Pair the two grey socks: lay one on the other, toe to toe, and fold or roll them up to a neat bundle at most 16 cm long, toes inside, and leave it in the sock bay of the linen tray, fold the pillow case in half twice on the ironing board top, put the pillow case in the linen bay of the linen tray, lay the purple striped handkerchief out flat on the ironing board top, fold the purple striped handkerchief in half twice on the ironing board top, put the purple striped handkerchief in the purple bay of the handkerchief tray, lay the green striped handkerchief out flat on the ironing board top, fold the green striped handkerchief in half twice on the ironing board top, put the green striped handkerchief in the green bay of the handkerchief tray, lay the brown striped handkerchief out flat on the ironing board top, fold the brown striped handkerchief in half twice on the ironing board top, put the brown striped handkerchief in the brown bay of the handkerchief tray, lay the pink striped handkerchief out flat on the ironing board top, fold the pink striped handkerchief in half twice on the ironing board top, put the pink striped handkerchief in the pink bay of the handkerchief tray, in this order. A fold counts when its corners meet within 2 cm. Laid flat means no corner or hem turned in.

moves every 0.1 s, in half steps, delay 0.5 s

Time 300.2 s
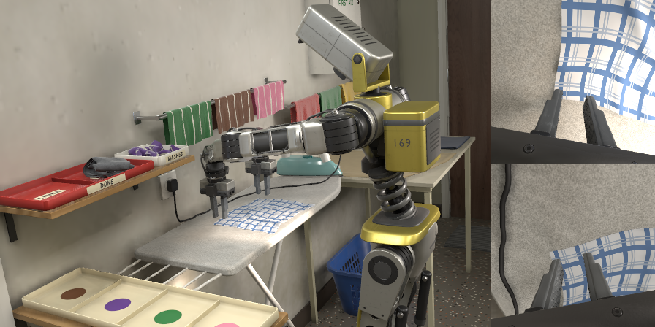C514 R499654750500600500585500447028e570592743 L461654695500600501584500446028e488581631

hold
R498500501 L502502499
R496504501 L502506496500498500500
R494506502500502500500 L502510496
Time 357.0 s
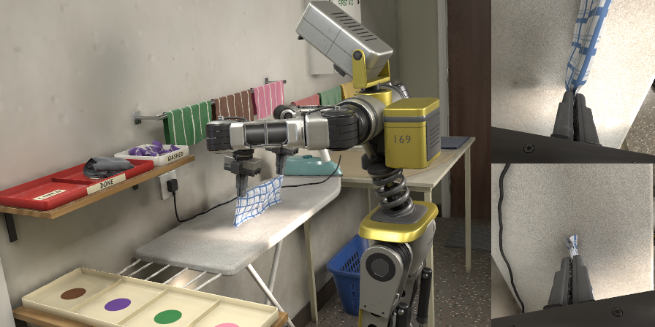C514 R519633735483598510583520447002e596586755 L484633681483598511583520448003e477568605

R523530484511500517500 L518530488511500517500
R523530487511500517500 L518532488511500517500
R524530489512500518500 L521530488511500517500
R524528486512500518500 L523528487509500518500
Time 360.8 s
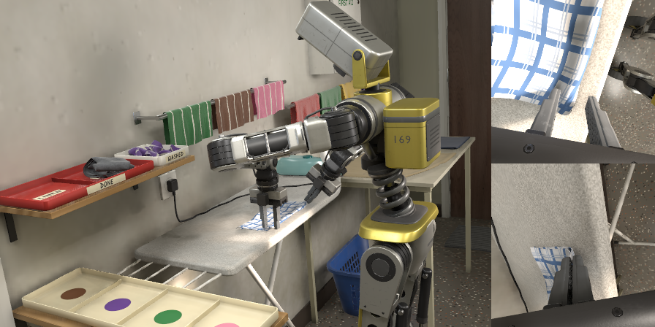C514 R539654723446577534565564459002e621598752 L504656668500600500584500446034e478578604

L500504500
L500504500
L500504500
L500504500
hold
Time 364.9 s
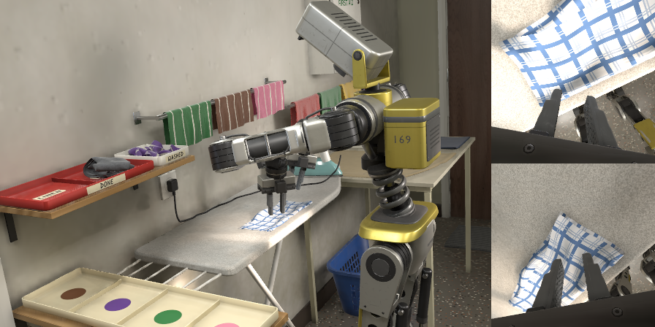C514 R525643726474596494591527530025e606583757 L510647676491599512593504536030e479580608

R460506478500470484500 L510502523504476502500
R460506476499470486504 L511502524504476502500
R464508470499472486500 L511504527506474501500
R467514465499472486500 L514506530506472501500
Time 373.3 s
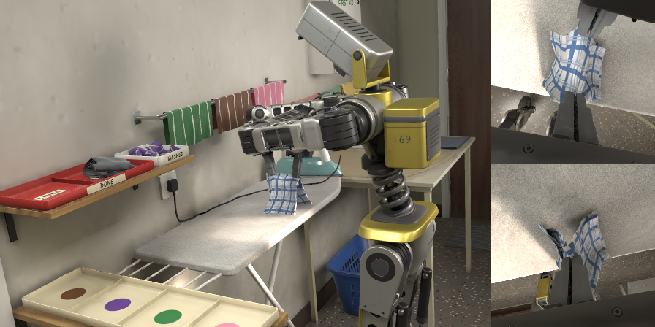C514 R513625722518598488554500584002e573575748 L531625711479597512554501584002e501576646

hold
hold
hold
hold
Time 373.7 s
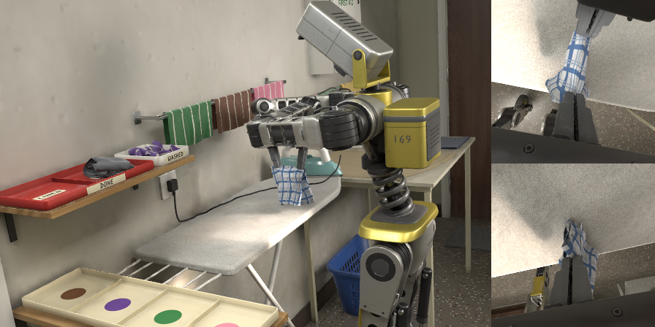C514 R517621727518598488554500584002e576573751 L535621716479597512554501584002e505574650

hold
hold
L501500502
hold
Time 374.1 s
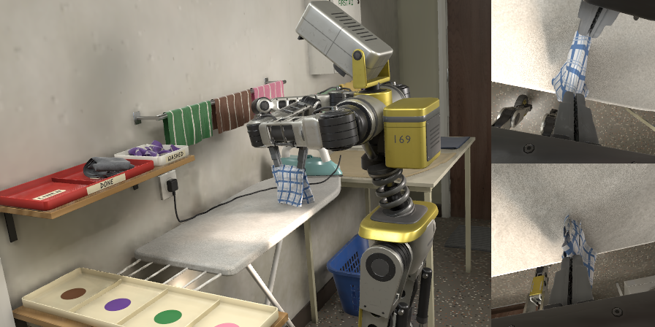C514 R517621727518598488554500584002e576573751 L535622716479597513554501584002e505574650

hold
hold
hold
hold
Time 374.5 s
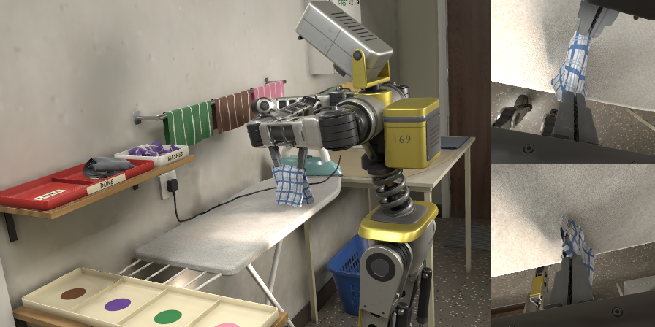C514 R517621727518598488554500584002e576573751 L535622716479597512554501584002e505574650

hold
hold
hold
hold
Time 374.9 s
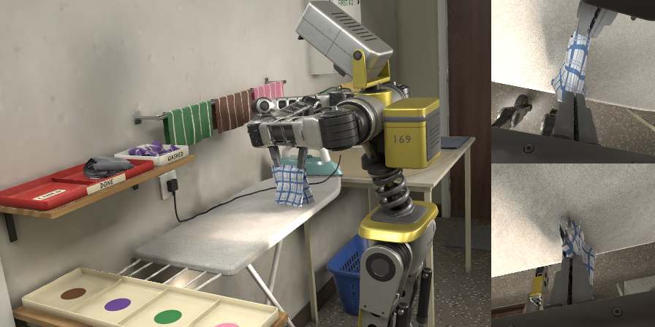C514 R517621727518598488554500584002e576573751 L535622716479597512554501584002e505574650

hold
hold
hold
hold
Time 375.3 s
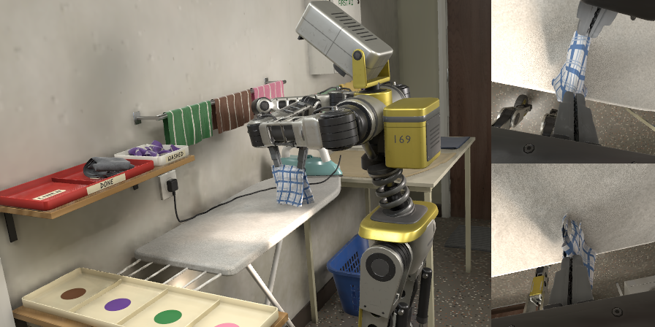C514 R517621727518598488554500584002e576573751 L535622716479597512554501584002e505574650

hold
hold
hold
R499510498501500502500 L500508497
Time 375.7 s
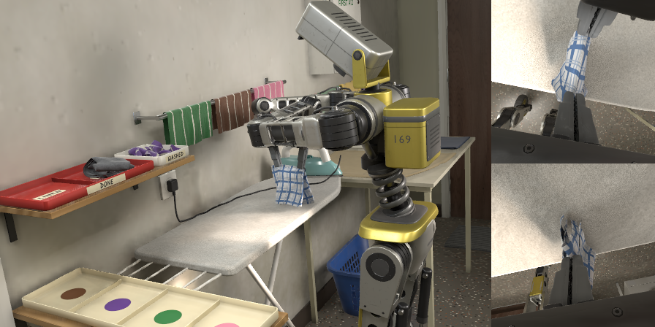C514 R517621727518598488554500584002e576573751 L535622716479597512554501584002e505574650

R496520495 L498514494500498497500
R492522486503500500500 L490518485503498498500
R483520475504500499500 L482516474505500496500
R478514466504500499500 L478512469
R477508465503500498500 L478508466503500498500e467504468
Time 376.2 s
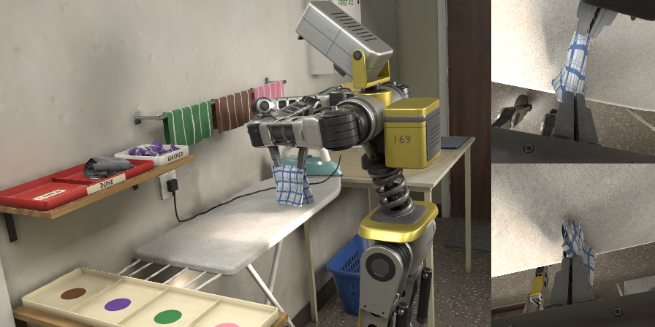C514 R516621727518598488554500584002e576573751 L535622716479597513554501584002e505575650

R479508468503500498500 L479510468503500498500
R478510469504500499500 L478512469503500498500
R479516471506500498500 L479516471505498496500
R482522471505500496500 L481520469505498496500
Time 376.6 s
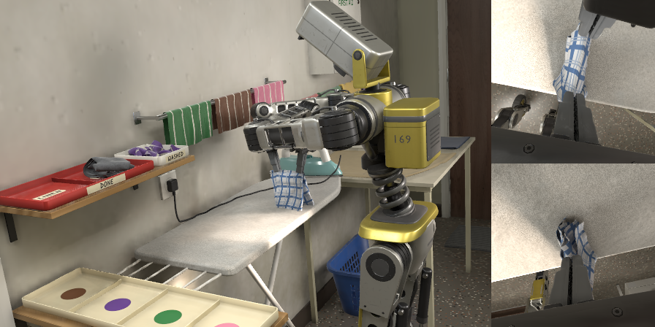C514 R514626723518598491554498584002e572575748 L532625712481597515554497584002e499578644

R483522472505500496500 L482522471503500498500
R483522472506500498500e473502476 L485522471505500496500
R482524474506500498500 L485522471505500496500
R482526474506500498500 L482524474505500496500
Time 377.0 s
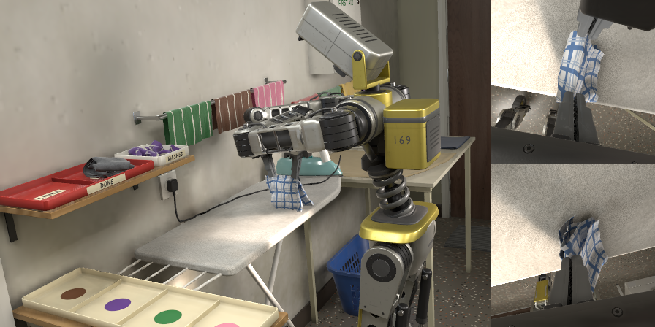C514 R509628716520598494554494584002e565577743 L527628705483597518554494584002e492580636

R484528477506500498500 L484528477505500496500
R484526480503500498500 L485530478505500496500
R483528478505500496500 L484530477505500496500
R481530477506500498500 L481528477505500496500
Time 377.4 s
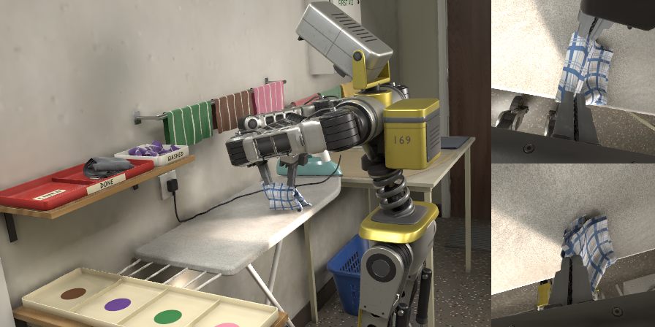C514 R505633710523597498554489584002e559578737 L523632698485597521553489584002e488584628

R483530475506500498500 L483530478505500496500e489510460
R481530477506500498500 L484530480506500495500
R481530477506498498500 L485530478506500495500
R483530475508498497500 L483530475506500498500
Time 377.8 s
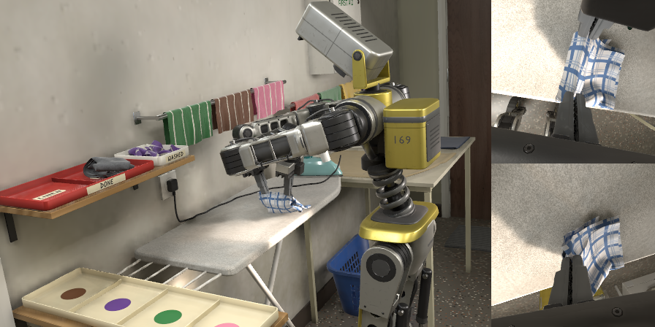C514 R502639704525597501553485583002e553581730 L520639693488596525553485584002e484588619

R483528475508500497500 L483528472506500498500
R484526474506500498500 L482524471506500495500
R483522472506500498500 L484522470506500495500
R480518472506500498500 L484520470505500496500
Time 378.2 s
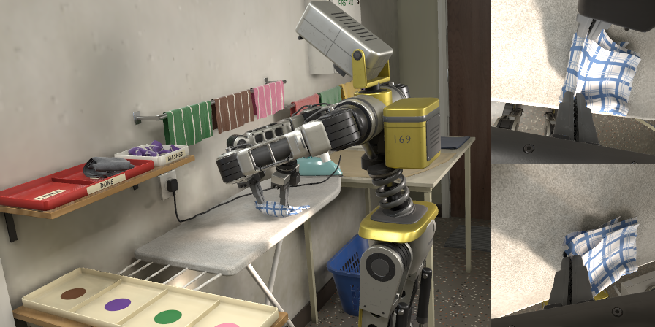C514 R498646699528596505553480583002e548583722 L516645688491595529552480583002e482591610

R481514477504500499500 L489514476503500498500
R488510484 L492508483
R495504494 L497504492502500499500
hold
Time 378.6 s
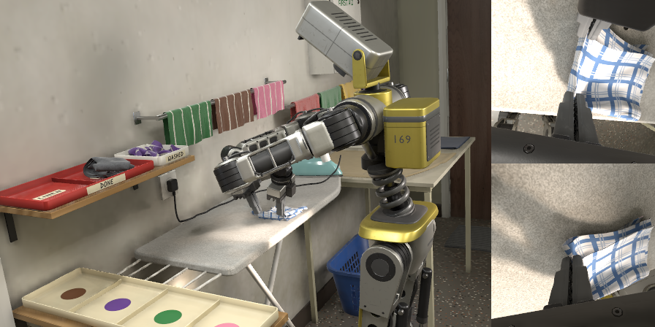C514 R494652693530595510552475582002e543586710 L512651682493594534551475582002e481594599

hold
R498494501502500499515 L500500500
R498486501
R499470498497500500500
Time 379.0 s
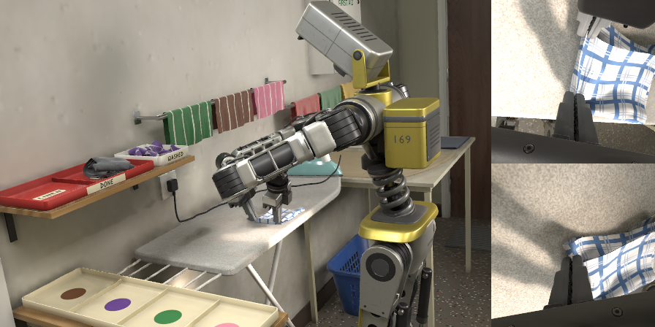C514 R491655689531594512552472581002e541587702 L509654677494593536551472581002e481594593

R501460502494500502496
R515468519489500506500
R530482535486500508497e533492593 L500500500
R536492545485500507500
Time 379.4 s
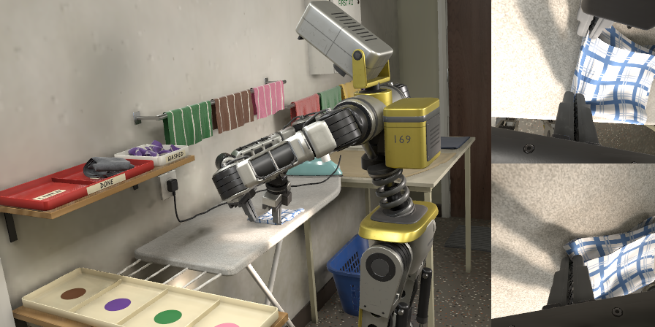C514 R491654689532594513552472581017e541586702 L509654677495593536551472581002e481594593

R540496547485500507500
R544502542485500507500
R545508541488500507500
R545514538488500507500
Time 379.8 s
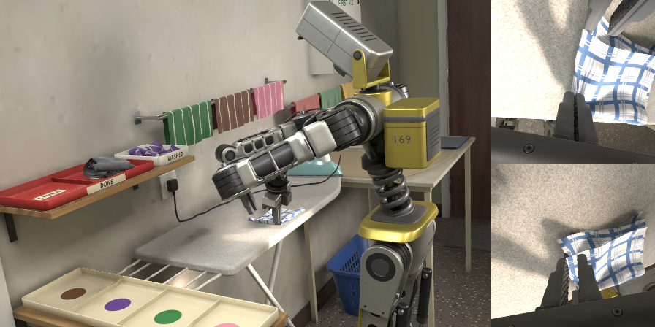C514 R493647691528596507552478582009e545583716 L509654677495593536551471581002e481594593

R545518534488500507503
R531518524491500505503
R518518516496500501494
R507510509
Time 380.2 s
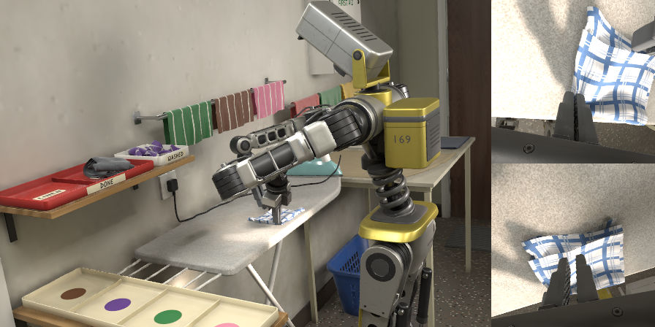C514 R502647701522597497553491584009e557585733 L509654677495593536551471581002e481594593

R502504503
hold
hold
hold
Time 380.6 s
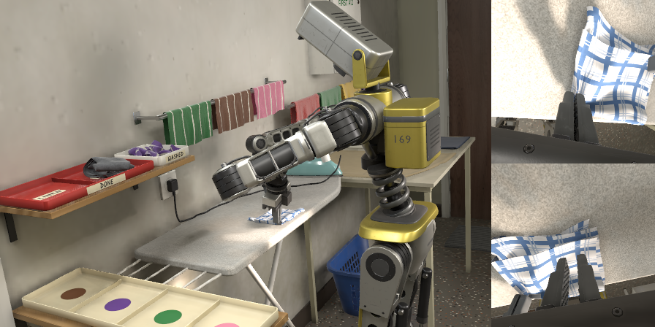C514 R510651708518598490553499585011e567588741 L509654677495593536551472581002e481594593

hold
hold
hold
R500496500
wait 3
R500504500
